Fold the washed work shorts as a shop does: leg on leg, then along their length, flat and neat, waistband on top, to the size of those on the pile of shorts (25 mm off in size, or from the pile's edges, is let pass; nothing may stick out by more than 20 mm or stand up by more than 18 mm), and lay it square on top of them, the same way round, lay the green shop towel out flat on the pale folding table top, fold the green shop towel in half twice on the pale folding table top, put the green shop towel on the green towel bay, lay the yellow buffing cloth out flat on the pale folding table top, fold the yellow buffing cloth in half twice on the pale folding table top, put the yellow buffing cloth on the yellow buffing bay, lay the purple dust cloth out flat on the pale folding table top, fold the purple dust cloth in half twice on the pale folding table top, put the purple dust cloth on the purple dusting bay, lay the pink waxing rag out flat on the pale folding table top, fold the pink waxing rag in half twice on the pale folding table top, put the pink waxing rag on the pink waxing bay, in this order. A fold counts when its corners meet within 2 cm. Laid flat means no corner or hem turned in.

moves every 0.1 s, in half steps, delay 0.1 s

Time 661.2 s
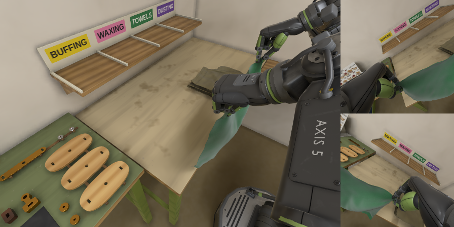C547 R576576379485599494419492558000t513542624i521550626m506545563r490543556l478542551e650567417 L533576320501599516581509442000t515462625i517450625m506455563r490457556l478458551e526559231

hold
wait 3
R509508496500498500500 L508508493500504500500
R519518494501494502500 L513520489500508500500
R525532492501490502500 L517534483500510500500
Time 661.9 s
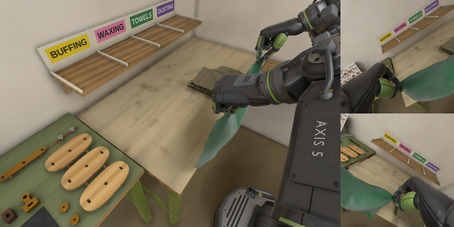C547 R577578379485599493418492557000t513542624i521550626m506545563r490543556l478542551e652568418 L534578319501599516580509440000t515462625i517450625m506455563r490457556l478458551e526561229

R525542492500488500500 L520542479501512502500
R519554494500490500500 L513550484501510502500
R512560497500492500500 L505554491500508500500
R505564502 L499558498e503524480
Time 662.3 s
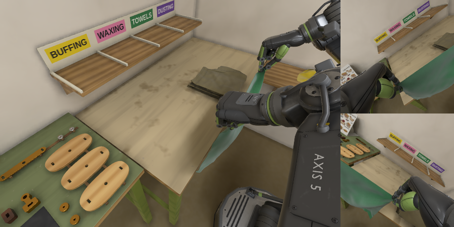C547 R581588378485599493414491550000t513542624i521550625m506545563r490543556l478542551e658576420 L536588316502599516575509435000t515462625i517450625m506455563r490457556l478458551e526567223

R503562503 L497560499
R503564503 L502562499
R504566500 L504564499
R502564499 L503564497
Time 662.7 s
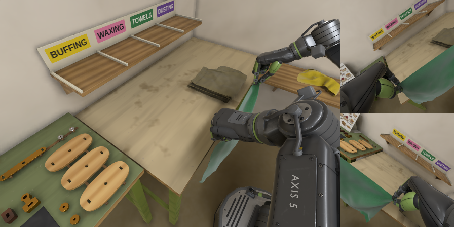C547 R581600378485599492413491549000t513542624i521550625m506545563r490543556l478542551e661582420 L536600316502599516574509433000t515462625i517450625m506455563r490457556l478458551e526571221

R499564498e514526499 L500568496
R502564499 L497568497
R504562499 L495566498e502524488
R501562502 L497562497
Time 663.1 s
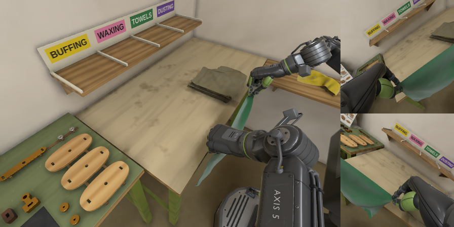C547 R581615378486599492413491549000t513542624i521550625m506545563r490543556l478542551e664588421 L536615316503599516574509433000t515462625i517450625m506455563r490457556l478458551e526578219

R497564503499500498500 L497564499499500498500
R494566507498500494500 L494566502497498497500
R491566510498502494500 L489564504496498495500
R487568516498502494500 L482566509496500495500
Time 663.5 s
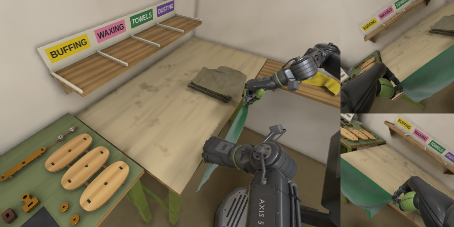C547 R580630378488599491413494549000t513542624i521550625m506545563r490543556l478542551e666597420 L535631316504599514574506433000t515462625i517450625m506455563r490457556l478458551e526584220

R482566520498502494500 L477564513496500495500
R478556520497500493500 L476556516494500496500
R471546520495500493500 L475548518494500496500e488508524
R465538525495502493500e478508498 L466538522495498493500
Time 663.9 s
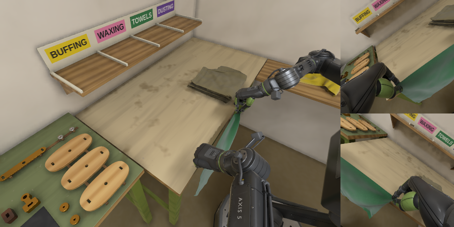C547 R577643381492599489413499549000t513542624i521550625m506545563r490543556l478542551e665602419 L531643319508599511574501433000t515462625i517450625m506455563r490457556l478458551e525588223

R459532531497502493500 L456530526495498493500
R449524540498500494500 L446526532496500495500
R445526541497500493500 L441524536493500494500
R446518543498502494500 L442516538494498496500
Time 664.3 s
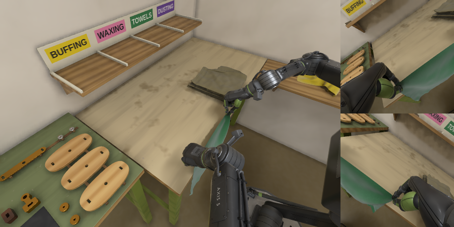C547 R566651388498599485413506549000t513542624i521550625m506545563r490543556l478542551e657604418 L521651325514599507574494433000t515462625i517450625m506455563r490457556l478458551e521589231

R446514543498502494500 L446512537497498497500
R448510542499500496500 L446508532497500497500
R448506542499500496500 L442504534497500497500
R449504540499502496500e455492490 L449500533
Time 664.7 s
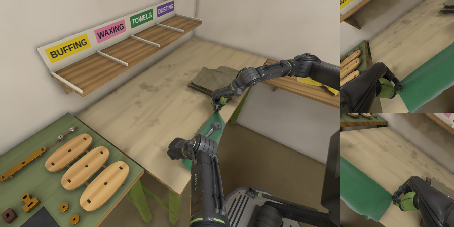C547 R556655396502598482413511549000t512542624i521550625m506545563r490543556l478542551e650605417 L511654332517599503574490433000t515462625i517450625m506455563r490457556l478458551e520590238

R455502537 L456498530499498498500
R465498531501502497500 L463496526499498498500
R475496525 L471498520497500499500
R487494516 L485496510
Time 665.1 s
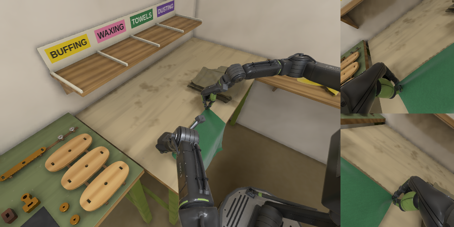C547 R546656403505598481414514549000t512542624i521550625m506545563r490543556l478542551e640604414 L501655339519598502574487434000t515462625i517450625m506455563r490457556l478458551e518590247

hold
hold
hold
hold
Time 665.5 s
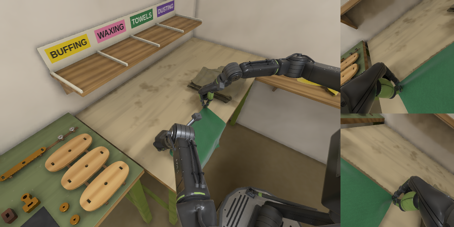C547 R545656404505598481414513549000t512542624i521550625m506545563r490543556l478542551e640604414 L500655340519598501574486434000t515462625i517450625m506455563r490457556l478458551e518590248

hold
hold
hold
hold
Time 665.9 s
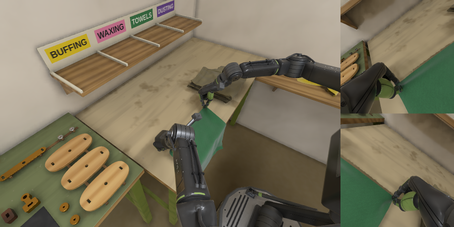C547 R545656404505598481414513549000t512542624i521550625m506545563r490543556l478542551e640604414 L500655340519598501574486434000t515462625i517450625m506455563r490457556l478458551e518590248

hold
hold
hold
hold
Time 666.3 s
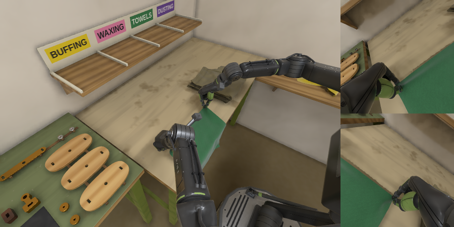C547 R545656404505598481414513549000t512542624i521550625m506545563r490543556l478542551e640604414 L500655340519598501574486434000t515462625i517450625m506455563r490457556l478458551e518590248

hold
hold
hold
hold
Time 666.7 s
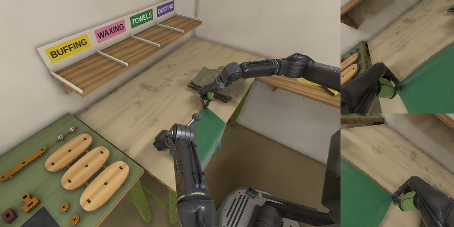C547 R545656404505598481414513549000t512542624i521550625m506545563r490543556l478542551e640604414 L500655340519598501574486434000t515462625i517450625m506455563r490457556l478458551e518590248

hold
hold
hold
hold
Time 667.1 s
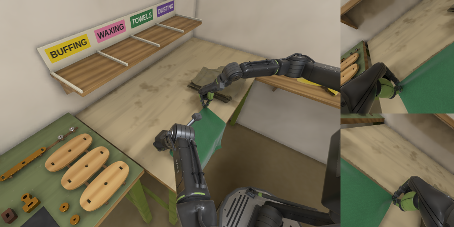C547 R545656404505598481414513549000t512542624i521550625m506545563r490543556l478542551e640604414 L500655340519598501574486434000t515462625i517450625m506455563r490457556l478458551e518590248

hold
hold
hold
hold
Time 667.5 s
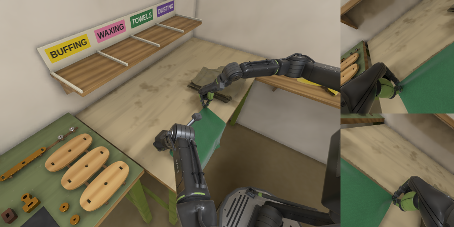C547 R545656404505598481414513549000t512542624i521550625m506545563r490543556l478542551e640604414 L500655340519598501574486434000t515462625i517450625m506455563r490457556l478458551e518590248

hold
hold
hold
hold
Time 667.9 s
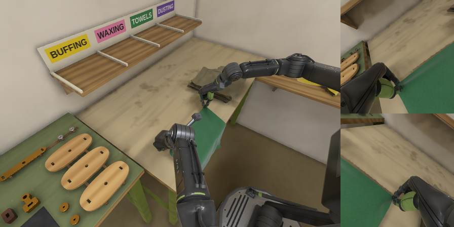C547 R545656404505598481414513549000t512542624i521550625m506545563r490543556l478542551e640604414 L500655340519598501574486434000t515462625i517450625m506455563r490457556l478458551e518590248

hold
hold
hold
hold
B504500500
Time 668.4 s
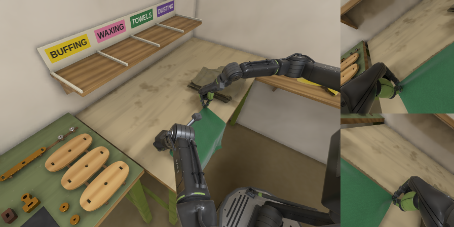C547 R545656404505598481414513549000t512542624i521550625m506545563r490543556l478542551e640604414 L500655340519598501574486434000t515462625i517450625m506455563r490457556l478458551e518590248

B513501501
L496498500 B526502503
R496502506499500498500 B537503504
B541503504
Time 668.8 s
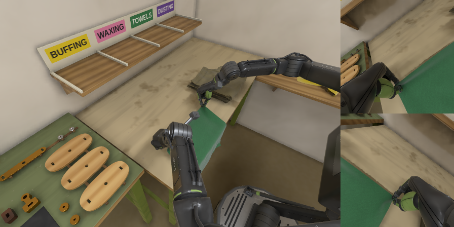C547 R541655406504598482414513549000t512542624i521550625m506545563r490543556l478542551e635604417 L497654342519598502574487434000t515462625i517450625m506455563r490457556l478458551e514590251

B539503503
B530503502
B517502501
hold
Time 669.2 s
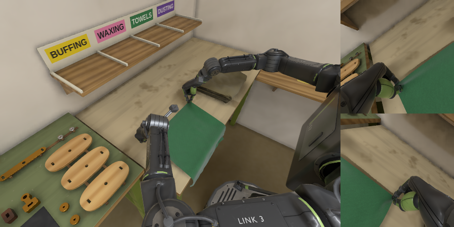C547 R524657416506598481413514547000t512542624i521550625m506545563r490543556l478542551e620604426 L480656351520598501574486435000t515462625i517450625m506455563r490457556l478458551e501590258

hold
hold
hold
hold
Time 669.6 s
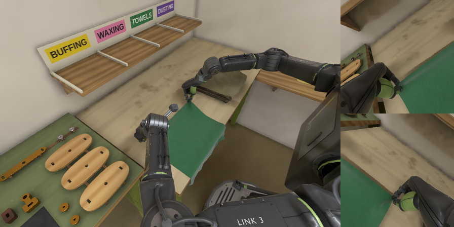C547 R525655415505598481413513547000t512542624i521550625m506545563r490543556l478542551e619604427 L481654350519598502575487435000t515462625i517450625m506455563r490457556l478458551e500590258

hold
hold
hold
hold
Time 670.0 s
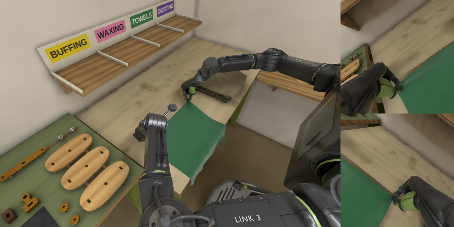C547 R524656415505598481413514547000t512542624i521550625m506545563r490543556l478542551e619604427 L480655351519598501574486435000t515462625i517450625m506455563r490457556l478458551e500590259

hold
R500498500500500500500 L500498500
hold
R498498505 L497500503500500500500
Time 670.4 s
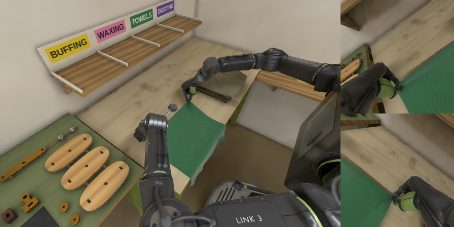C547 R524656415505598481413514547000t512542624i521550625m506545563r490543556l478542551e619604427 L480655351519598501575487435000t515462625i517450625m506455563r490457556l478458551e500590259

R491500510 L491500510
R481504518499502498500 L480504521499500498500
R476508527 L471508531
R473510530499502498500 L468510534497500499500
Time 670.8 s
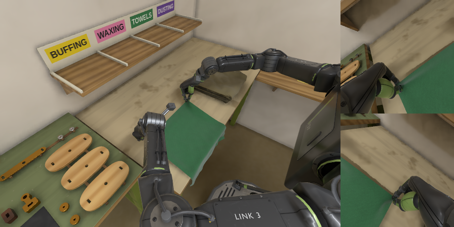C547 R521657417506598481413514548000t512542624i521550625m506545563r490543556l478542551e617604426 L478656354520598501574486435000t515462625i517450625m506455563r490457556l478458551e499591262

R473510530499502498500 L470510533497502499500
R473508530499502498500 L472508533
R474506527 L471508531499500498500
R478502521501500497500 L475506525
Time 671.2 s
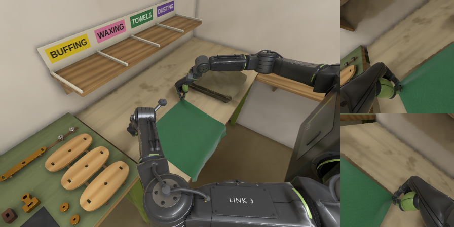C547 R515659424507598479414517548000t512542624i521550625m506545563r490543556l478542551e610605423 L471659361521598499574484434000t515462625i517450625m506455563r490457556l478458551e500593272

R485500517 L483504517
R493498509 L491500510
R499498503501502502500
hold
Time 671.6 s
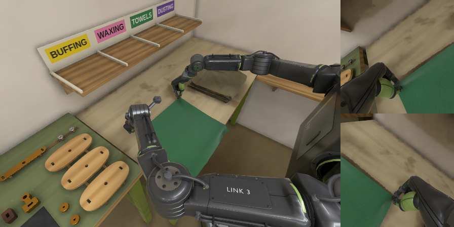C547 R511660428509597479414518548000t512543624i521550625m506545563r490543556l478542551e605605420 L467660366522598499573483434000t515462625i517450625m506455563r490457556l478458551e501595279

L503496497500500500500
hold
hold
R498500501 L498500501
R495500504499500498500 L493502505
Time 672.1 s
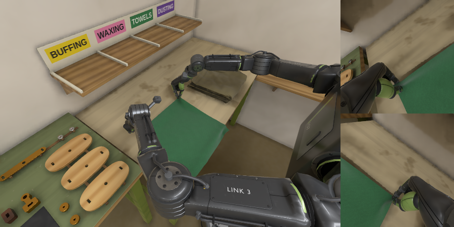C547 R511660428508598479415517549000t512543624i521550625m506545563r490543556l478542551e605605420 L467660365522598499573483434000t515462625i517450625m506455563r490457556l478458551e501595279

R490502508 L487504510499500498500
R487504511499500498500 L483504511
R484508513 L483506511497500499500
R484508513499500498500 L484506513497500499500
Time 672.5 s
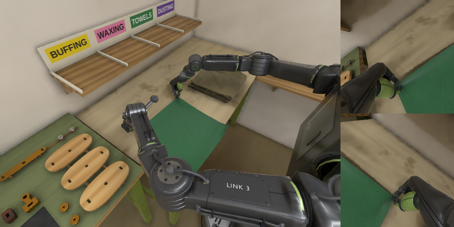C547 R509661430509597479415519549000t512543624i521550625m506545563r490543556l478542551e602605418 L464661367523597498573482435000t515462625i517450625m506455563r490457556l478458551e502596283

R484506513 L484506513
R485506510499500498500 L483506511499500498500
R488504507 L486504508
R493502503 L493502505
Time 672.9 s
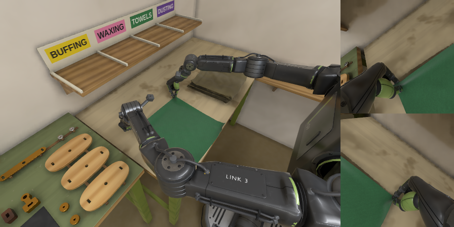C547 R505663433511597478415521548000t512543624i521550625m506545563r490543556l478542551e595604413 L460663370525597497573479435000t515462625i517450625m506455563r490457556l478458551e504598290

R498500501502500499500 L498500501
hold
R504496499
hold
